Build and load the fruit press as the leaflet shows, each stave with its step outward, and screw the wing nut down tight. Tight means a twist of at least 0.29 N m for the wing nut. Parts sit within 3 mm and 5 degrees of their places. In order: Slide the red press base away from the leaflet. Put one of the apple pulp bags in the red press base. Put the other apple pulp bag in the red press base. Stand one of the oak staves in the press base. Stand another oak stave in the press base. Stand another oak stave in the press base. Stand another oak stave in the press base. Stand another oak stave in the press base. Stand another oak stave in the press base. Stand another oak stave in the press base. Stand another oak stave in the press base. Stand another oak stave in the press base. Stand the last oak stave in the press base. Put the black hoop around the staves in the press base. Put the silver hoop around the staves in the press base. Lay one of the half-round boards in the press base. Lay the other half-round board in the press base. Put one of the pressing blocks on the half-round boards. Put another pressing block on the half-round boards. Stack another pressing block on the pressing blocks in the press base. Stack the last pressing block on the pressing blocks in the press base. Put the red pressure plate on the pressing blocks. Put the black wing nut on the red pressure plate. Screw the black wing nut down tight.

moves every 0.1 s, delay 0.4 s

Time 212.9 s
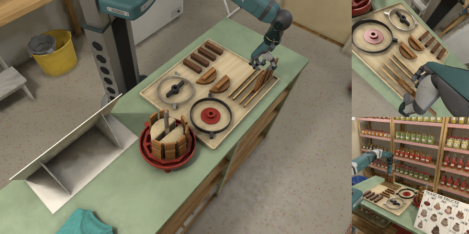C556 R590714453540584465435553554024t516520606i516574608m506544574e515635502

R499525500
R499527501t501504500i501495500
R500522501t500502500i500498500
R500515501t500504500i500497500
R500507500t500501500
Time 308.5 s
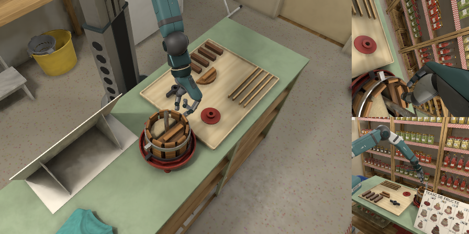C556 R503695391459587472588529462010t515529625i515564625m507543574e471582475

R514511537510469514500i500501500
R514511537510469513500t500498500i500502500
R514510537511469512500i500501500
R514509536511468511500t500498500i500502500
R513509536511468510500
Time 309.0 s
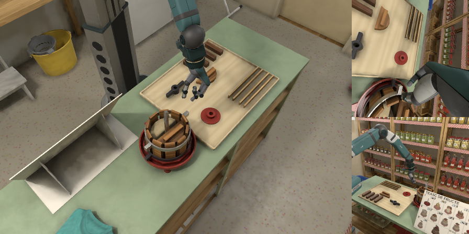C556 R510699409454580461581555517011t515528625i515565625m507544574e478581479

R511509536512469509500t500498500i500502500
R510509536513469509500
R511509534513469508500i500502500
R512509533513469507500t500499500
R511509533514469506500t500499500
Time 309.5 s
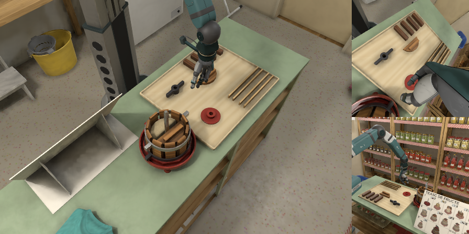C556 R517704428464580452546560566015t515526625i515568625m507544574e487583483

R511508534515469506500
R512508534516469505500t500499500
R513510534517469505500
R512511533517470504500
R511512532518470504500
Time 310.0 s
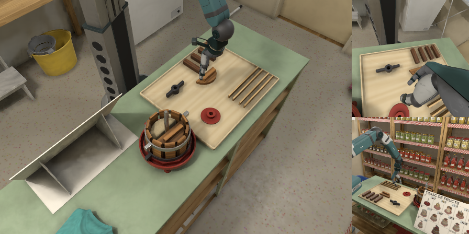C556 R523709446481588457494543590017t515525625i515569625m507544574e495588487

R510517531518472503500
R509525530518474503500
R507530523515480502500
R504531512509488501500
R501528503504495500500
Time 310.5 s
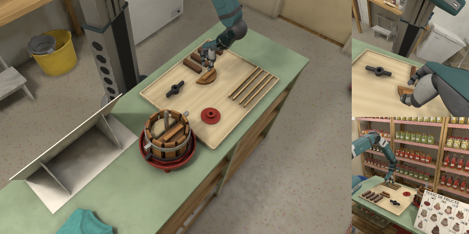C556 R530715464492597479443513581018t515524625i515569625m507544574e505597492

R500524499
R500517498
R500508499
hold
hold
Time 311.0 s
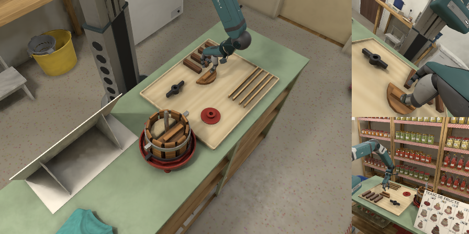C556 R532730471493599492428500569018t515524625i515569625m507544574e510613493

hold
hold
R500508501
R501515501t500504500i500496500
R502518501t500505499i500496499m500500499
R501515500t500503500i500497500m499500500
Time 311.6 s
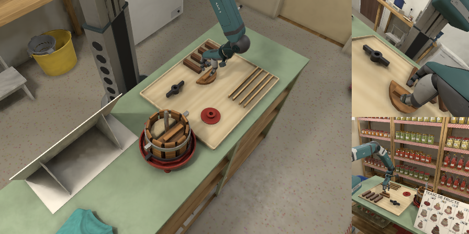C556 R532732471493599492428501569018t515524625i515569625m507544574e510615493

R500509500t500504499i500497499m500500499
Rt500499500i500501500m500500501
Rt500503499i500497499m500500499
Rt500501501i500499501m500500501
R500500500t500502500i500499500m500500499
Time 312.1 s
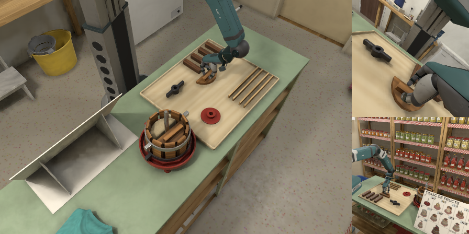C556 R533739471493599492428500569011t515528624i516565625m506544574e511622493

Rt500506499i500495499m500500497
Rt500502500i500498500m499500500
Rt500504499i500496499m500500499
Rt501504499i501495499m500500497
hold
Rt500505499m500500497
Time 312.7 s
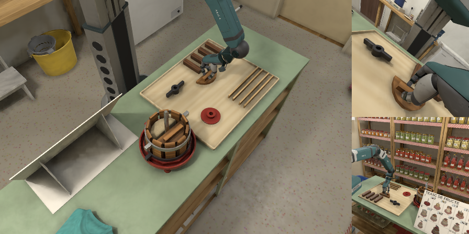C556 R533739471493599492428501569006t515533624i516562625m506544572e511622493

R500500500m500500497
Rm500500497
Ri500495499m500500497
Rm500500497
R499495500
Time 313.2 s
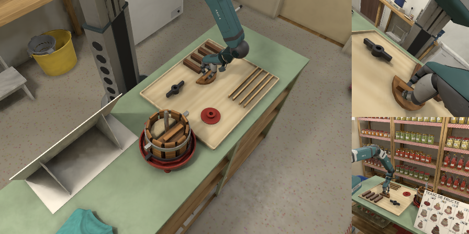C556 R533739471493599492428501569004t515534624i516561625m506544568e511622493

R499487501t501506499m500501498
R500477501
R501469501
R499463497497504500500t500506498i501493498
R495461492492510499500
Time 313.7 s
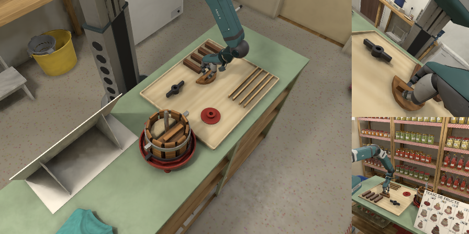C556 R532737471493599492428501569004t515534624i516561625m507544564e511619493

R487464483487519498500
R480469476483526497500
R478475473481530496500
R479480473482531496500
R480483474483531495500
